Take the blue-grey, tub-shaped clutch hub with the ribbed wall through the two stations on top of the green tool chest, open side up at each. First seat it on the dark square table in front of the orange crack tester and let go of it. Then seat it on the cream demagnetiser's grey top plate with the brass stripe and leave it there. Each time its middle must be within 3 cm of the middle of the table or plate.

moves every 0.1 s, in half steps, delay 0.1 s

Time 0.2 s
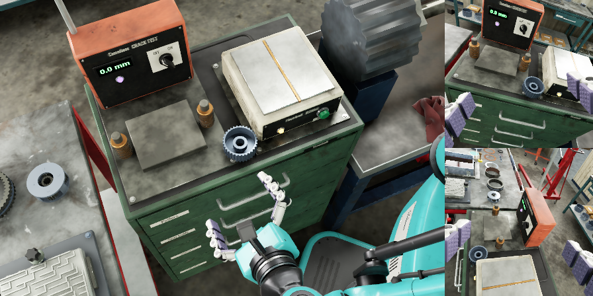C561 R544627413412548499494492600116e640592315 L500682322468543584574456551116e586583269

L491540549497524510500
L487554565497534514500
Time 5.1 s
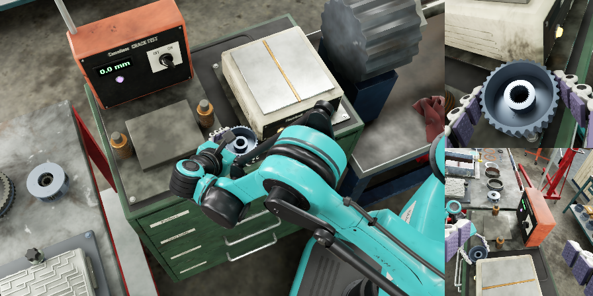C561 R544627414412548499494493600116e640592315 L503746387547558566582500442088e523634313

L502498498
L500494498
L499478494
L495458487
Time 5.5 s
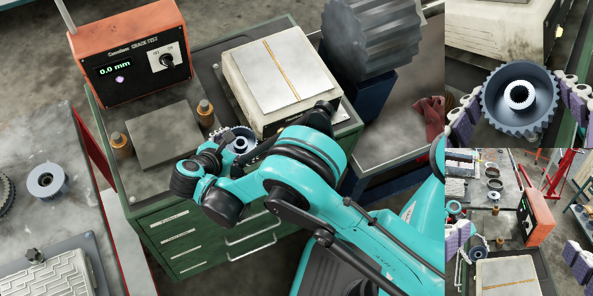C561 R544627414412548499494493600116e640592315 L503746387547558566582500442088e523633313

L492436483
L490428479
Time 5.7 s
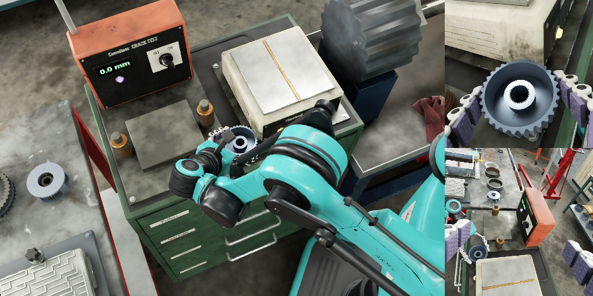C561 R544627414412548499494493600116e640592315 L503744387547558566582500442088e524632312

L492440483
L495462489
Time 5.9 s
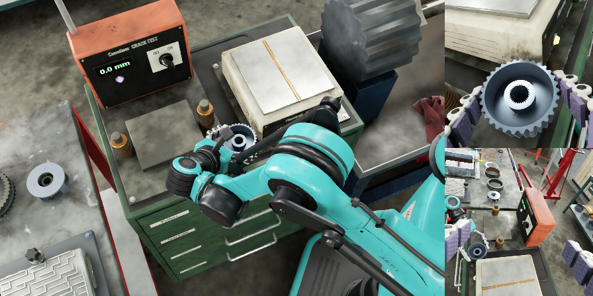C561 R544627414412548499494493600116e640592315 L502739385547559566582500442088e525628310

L498480496
hold
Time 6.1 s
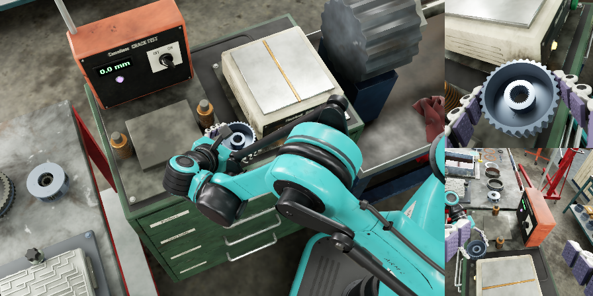C561 R544627413412548499494493600116e640592315 L501735384547559566582500442088e526625309

hold
hold
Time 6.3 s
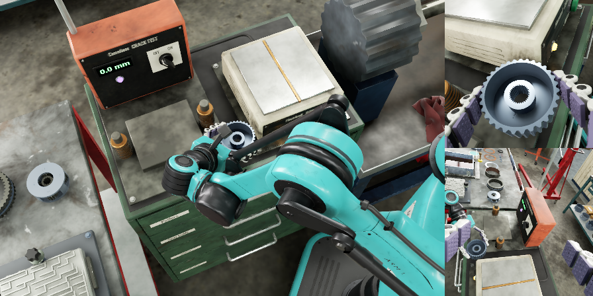C561 R544627414412548499494493600116e640592315 L501735385547558566582500442088e526625309

L479492492502492500500
L455492489502484500500
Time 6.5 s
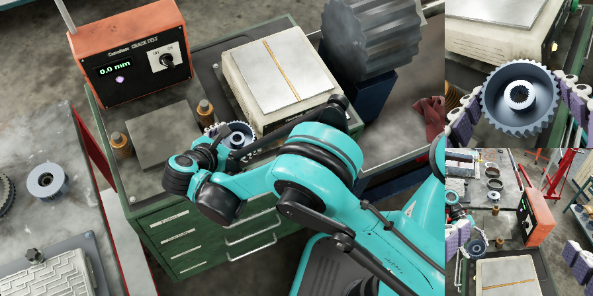C561 R544627414412548499494493600116e640592315 L501735384547558567582500443088e526625309

L431492485502470500500
L419492486500462500500
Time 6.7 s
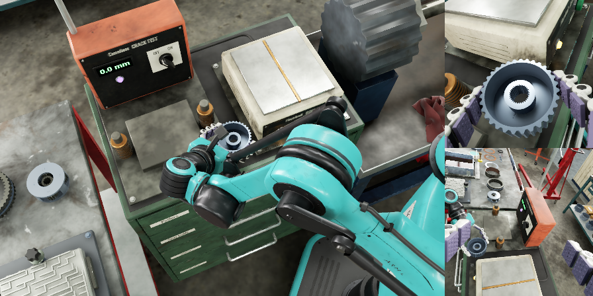C561 R544627414412548499494493600116e640592315 L496735384542558570586500448088e525625307

L419490488500456500500
L420490492500454500500
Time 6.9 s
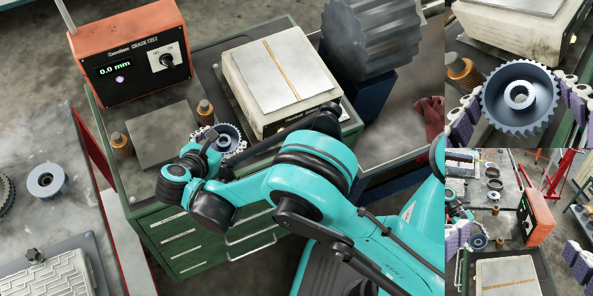C561 R544627414412548499494493600116e640592315 L491735383536558573590500456088e524625306

L426490497500452502500
L428490501500452502500
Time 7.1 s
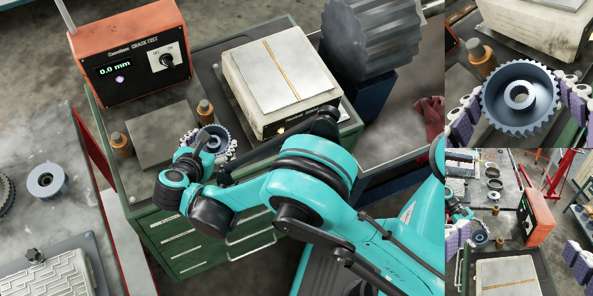C561 R544627414412548499494493600116e640592315 L483734382524558578595500470088e524624304

L429490503500452500500
L429490509500452500500
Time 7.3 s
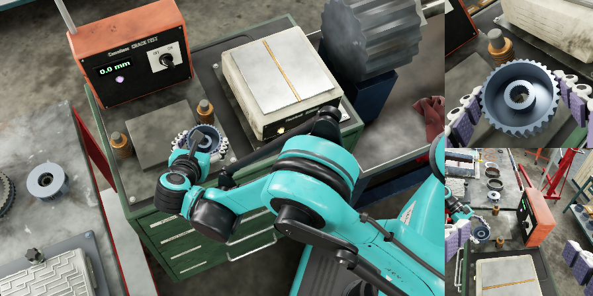C561 R544627414412548499494493600116e640592315 L477734383514558580599500483088e524623303

L430492515500452500500
L431492523500452502500
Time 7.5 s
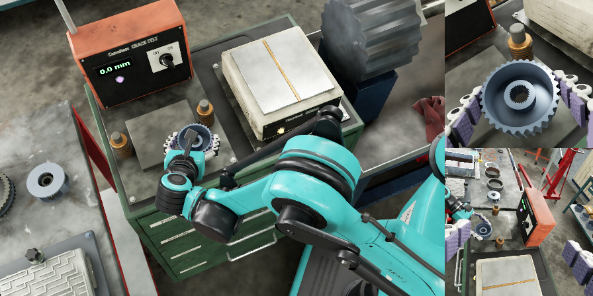C561 R544627414412548499494493600116e640592315 L472734384504558581600499496088e525623303

L432494535500452502500
L431496547502452502500
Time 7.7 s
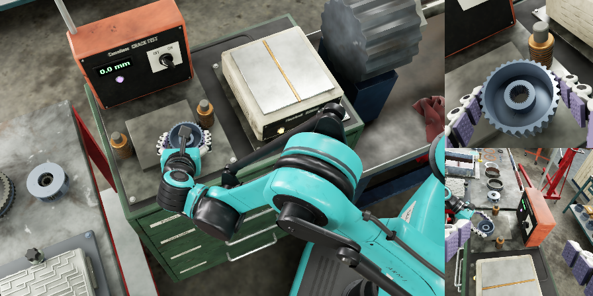C561 R544627414412548499494492600116e640592315 L467734385496559581600500505088e525623304

L432506555502460500500
L434514556502470500500
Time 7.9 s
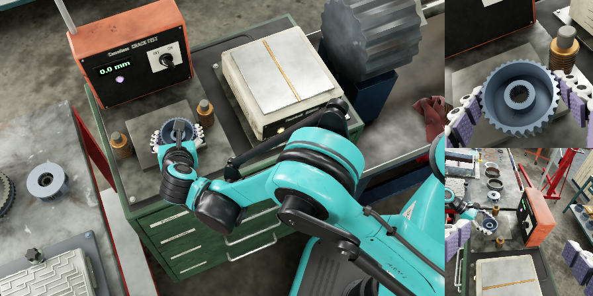C561 R544627414412548499494492600116e640592315 L462734389485558580598500518088e526623306

L449524545500482500500
L465528531
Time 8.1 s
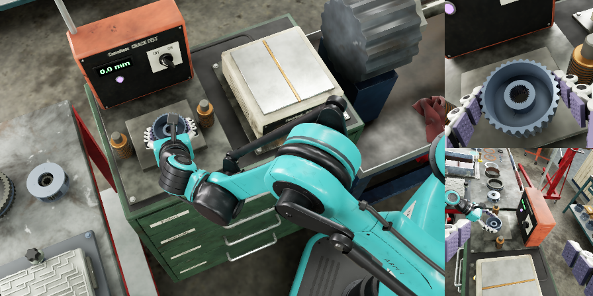C561 R544627414412548499494493600116e640592315 L455736395479558578596499527088e525627310

L484526516
L495518506
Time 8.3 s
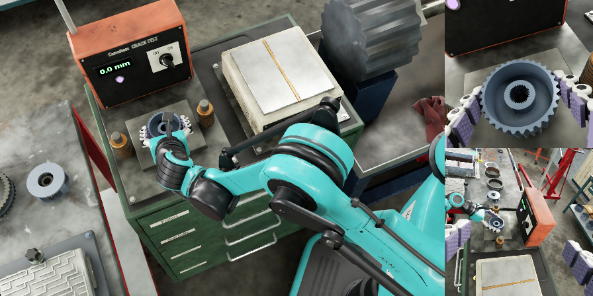C561 R544627414412548499494493600116e640592315 L453738396477558578596499528088e524629311

L500510500
hold
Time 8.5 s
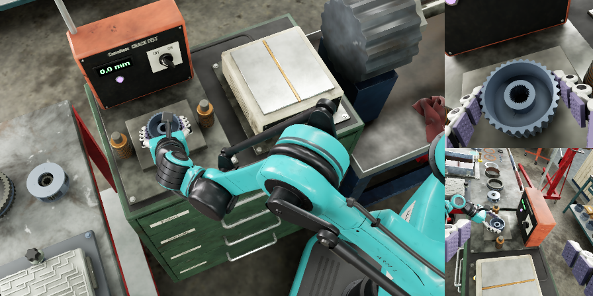C561 R544627414412548499494493600116e640592315 L453740397477558578596500528088e524631312

hold
hold
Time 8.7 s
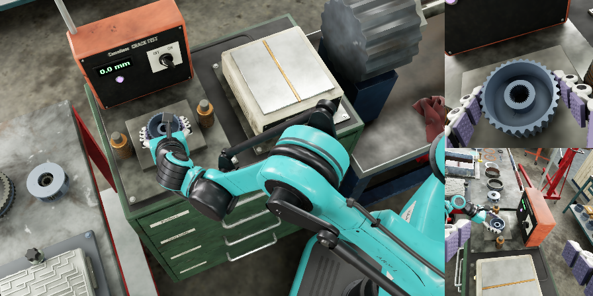C561 R544627414412548499494493600116e640592315 L453741397477558578596500528088e523632312

hold
hold
L502494496
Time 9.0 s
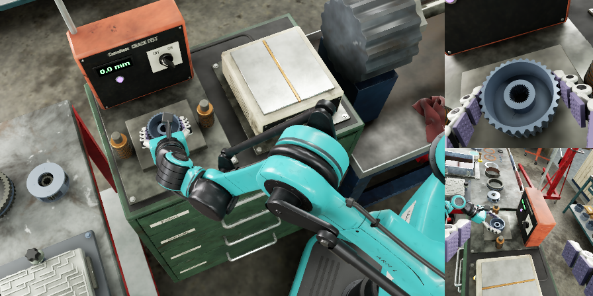C561 R544627414412548499494493600116e640592315 L453741397477558578596500528088e523632312

hold
hold
hold
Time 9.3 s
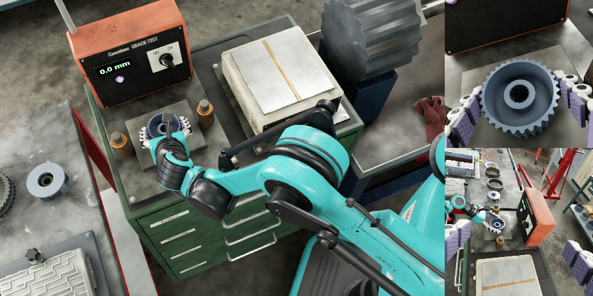C561 R544627414412548499494493600116e640592315 L453741397477558578596500528088e523632312

hold
L500498500500500500528
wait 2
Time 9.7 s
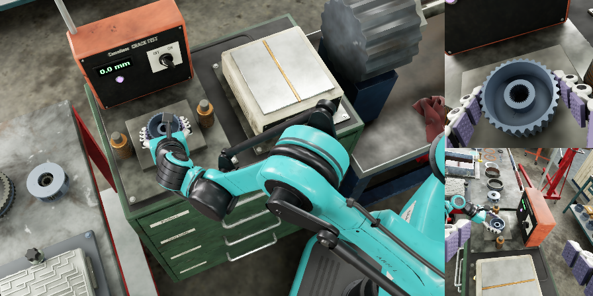C561 R544627414412548499494493600116e640592315 L453740397477558578596500528088e523632312

hold
hold
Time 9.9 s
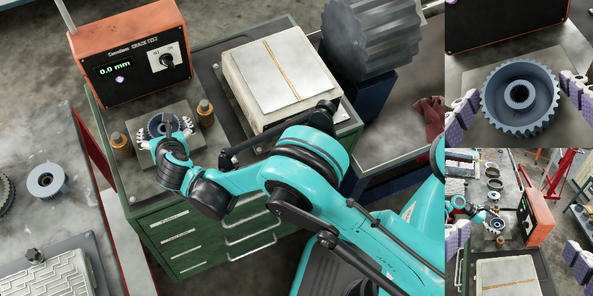C561 R544627414412548499494493600116e640592315 L453741397477558578596500528116e523632312

hold
L505492492
L508478479
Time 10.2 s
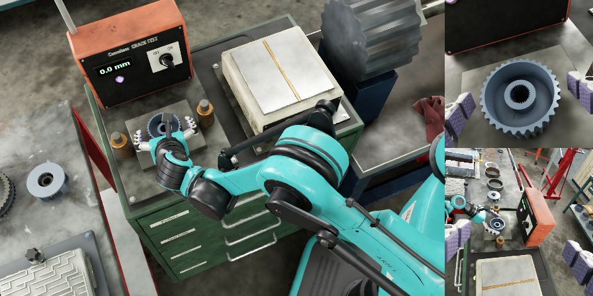C561 R544627414412548499494493600116e640592315 L453741397477558578596500528116e523632312

L512462465
L515448451
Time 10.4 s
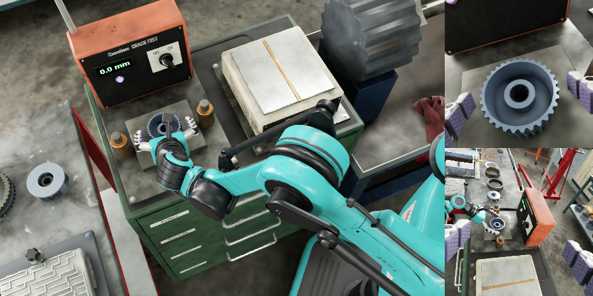C561 R544627414412548499494493600116e640592315 L453739396477558578596500528116e524629310

L515446451
L512460463
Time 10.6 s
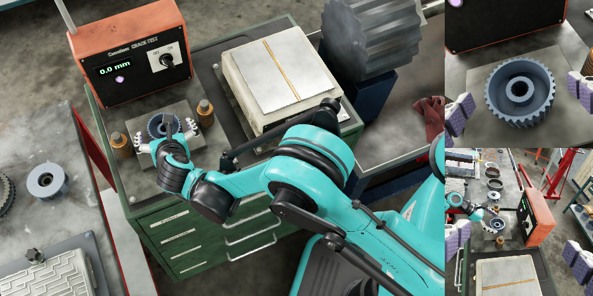C561 R544627414412548499494493600116e640592315 L455736392477559578596500528116e525625308

hold
hold
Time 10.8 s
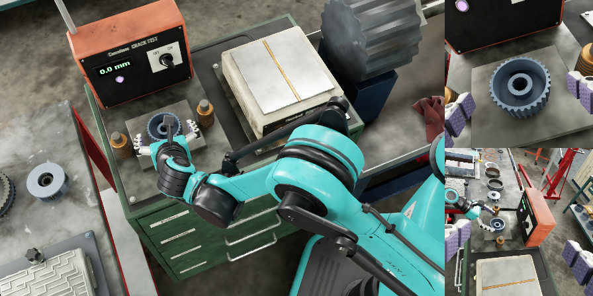C561 R544627413412548499494492600116e640592315 L455732389477558578596500528116e526623306

hold
hold
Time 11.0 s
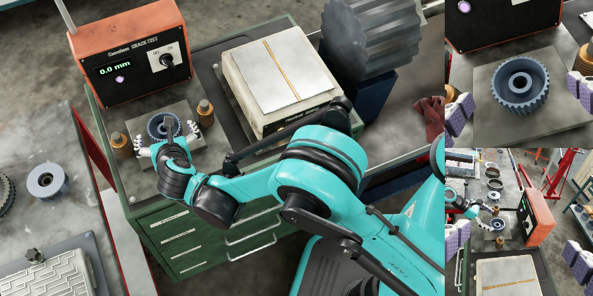C561 R544627413412548499494493600116e640592315 L455732389477558578596500528116e526623306

hold
L499508510502500502500
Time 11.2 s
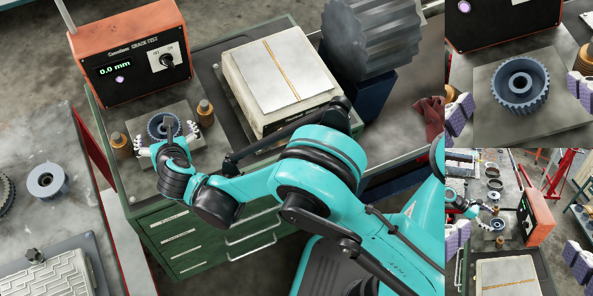C561 R544627414412548499494493600116e640592315 L455732389477558578596500528116e526622306

L496522524504500502500
L492534535
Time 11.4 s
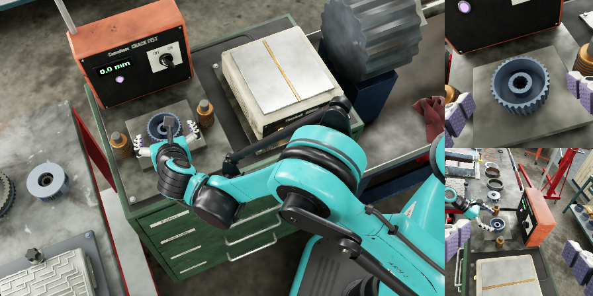C561 R544627413412548499494492600116e640592315 L455733390477558578596500528116e526624307

L490538539
L493534533
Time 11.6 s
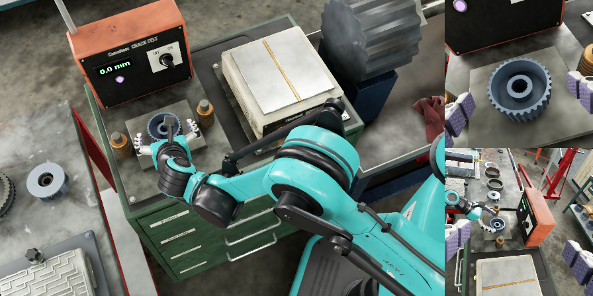C561 R544627414412548499494493600116e640592315 L454737393477557579596500528116e524628309

L495526526
L498514516
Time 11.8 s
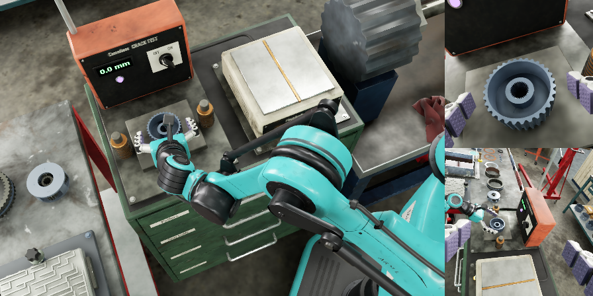C561 R544627414412548499494493600116e640592315 L454739395477557579596500528116e524629310

L499506508
hold
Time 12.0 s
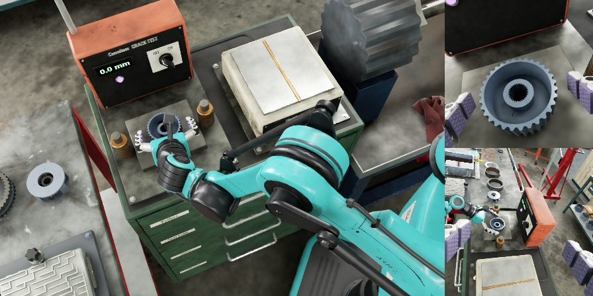C561 R544627414412548499494493600116e640592315 L453740397477557579596500528116e523632312

L500498498500500500462
hold
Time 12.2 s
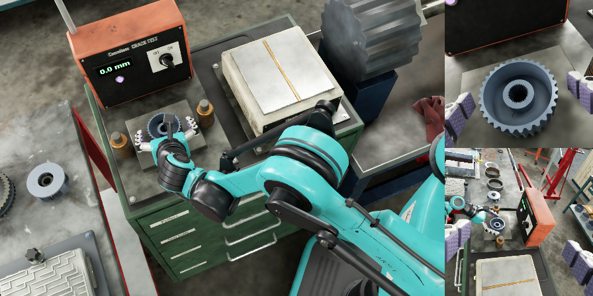C561 R544627414412548499494493600116e640592315 L453741397477557579596500528116e523632312

L502496498
hold
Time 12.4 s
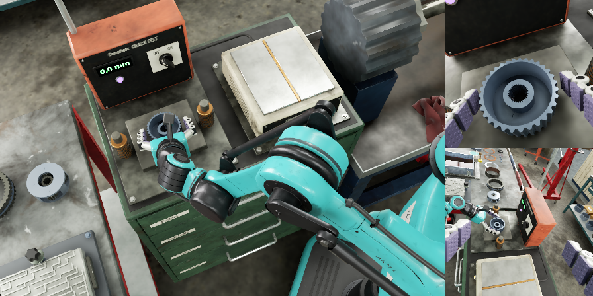C561 R544627414412548499494493600116e640592315 L453741397477557579596500528087e523632312

hold
hold
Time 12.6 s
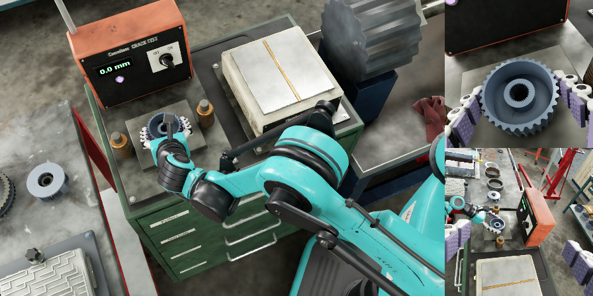C561 R544627414412548499494493600116e640592315 L453741397477557579596500528088e523632312

L502494498
L502480496
L505462492
L505438486
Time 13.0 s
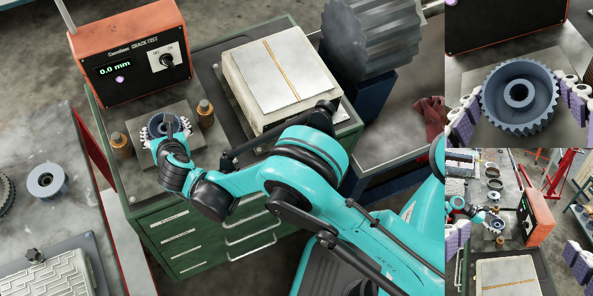C561 R544627414412548499494493600116e640592315 L453740397477557579596500528088e523632312

L506422481
L506416479
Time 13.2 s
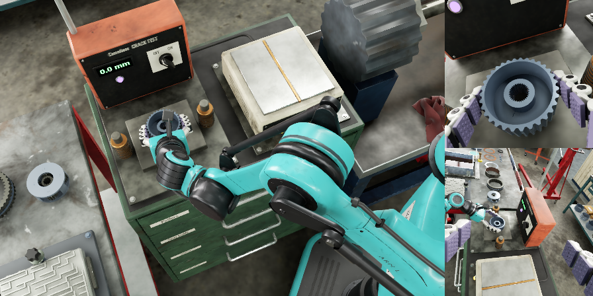C561 R544627414412548499494493600116e640592315 L454734396477557578596500528088e526626310

L506422482
L505444488
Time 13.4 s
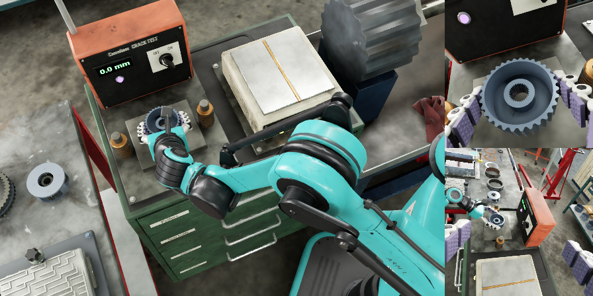C561 R544627414412548499494493600116e640592315 L454728394477557578596500528088e528621308

L505466492
hold
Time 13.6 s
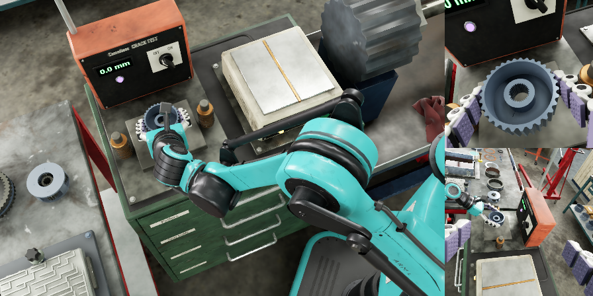C561 R544627414412548499494493600116e640592315 L454725394477557578596500528088e529620307

hold
hold
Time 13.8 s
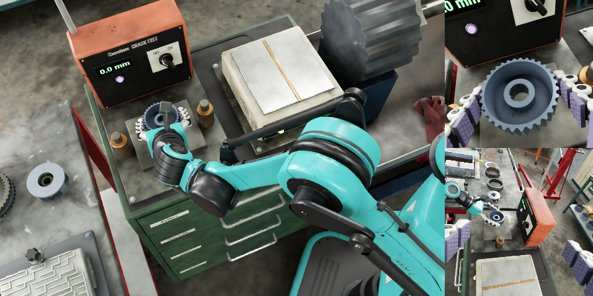C561 R544627414412548499494493600116e640592315 L454724393477557579596500528088e529619307

hold
L519482506
L539470514
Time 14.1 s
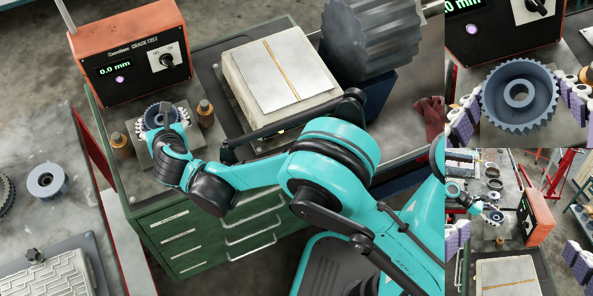C561 R544627414412548499494493600116e640592315 L455724394477557579596500528088e530619306

L567454529
L589446537502502500500
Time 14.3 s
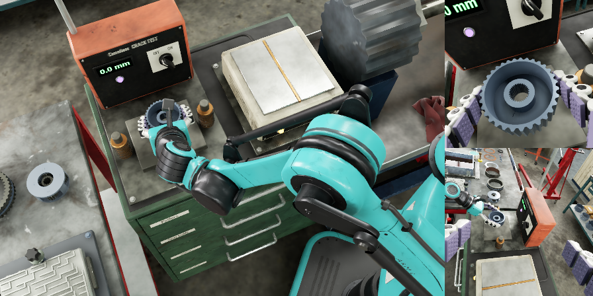C561 R544627414412548499494493600116e640592315 L459722396477557579596500528088e533616307

L604446545
L614450550502504500500
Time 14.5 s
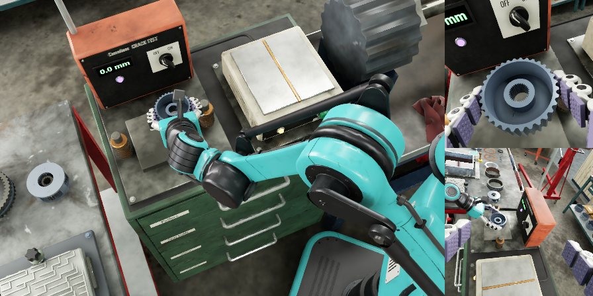C561 R544627414412548499494493600116e640592315 L464718398477557579596500528088e535614307

L617458552500504500500
L619466554500506500500
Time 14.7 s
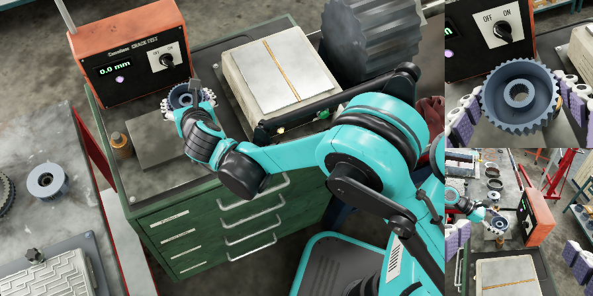C561 R544627414412548499494493600116e640592315 L475714403478557579596500527088e543608309

L621476555
L623484555502506500500
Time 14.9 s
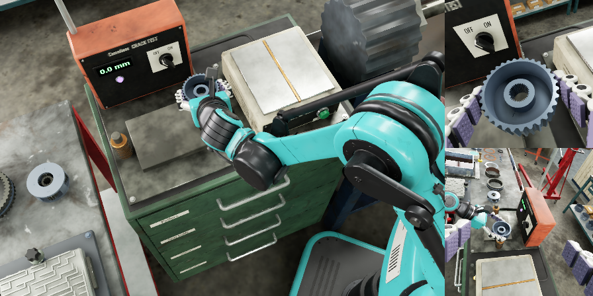C561 R544627414412548499494493600116e640592315 L484713408479557579597500526088e547606310

L623490553
L623496553502506500500
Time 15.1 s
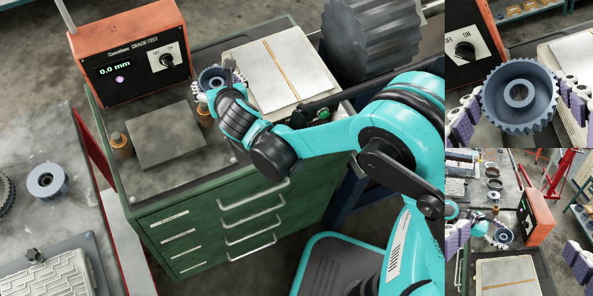C561 R544627414412548499494493600116e640592315 L494712413479557580597500525088e551604312

L625498553
L623502553500506500500
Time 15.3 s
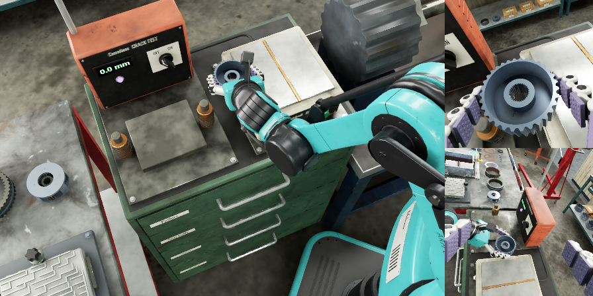C561 R544627414412548499494493600116e640592315 L501712416480557580597500524088e553604314

L623504553
L620508550
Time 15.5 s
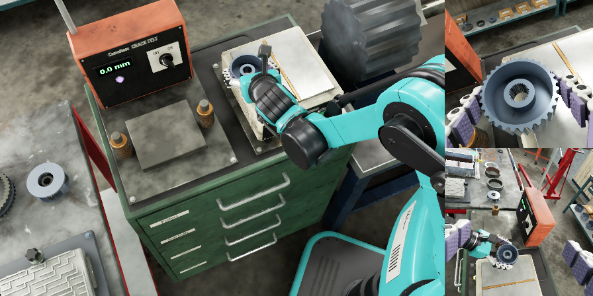C561 R544627414412548499494493600116e640592315 L510713421481557580597500523088e557604316

L606514545
L591522537
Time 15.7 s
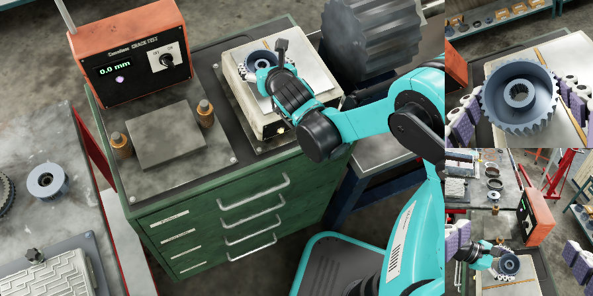C561 R544627414412548499494493600116e640592315 L522715426481557580597500522088e563604320

L566528527
L543530516
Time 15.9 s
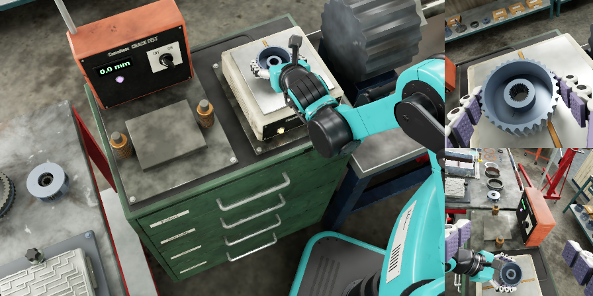C561 R544627414412548499494493600116e640592315 L528717429481557580597500522088e565606324

L523524506
L510518499
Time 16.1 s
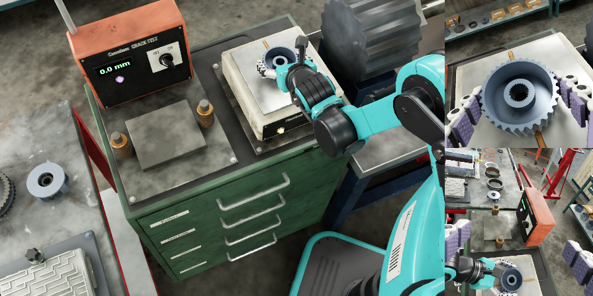C561 R544627414412548499494493600116e640592315 L530720430482557580598500522088e565608326

L504508496
hold
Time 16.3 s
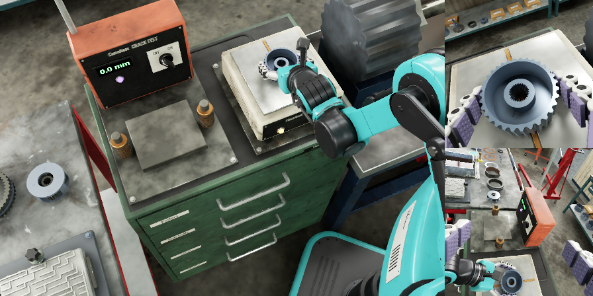C561 R544627414412548499494493600116e640592315 L530721430482557580598500522088e565609327

hold
hold
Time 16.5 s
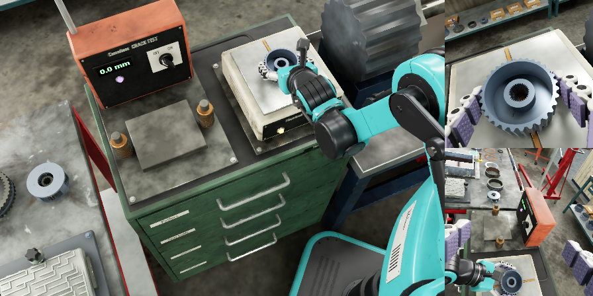C561 R544627414412548499494493600116e640592315 L531721430482557580598500522088e565609327

L500494496500500500500
hold
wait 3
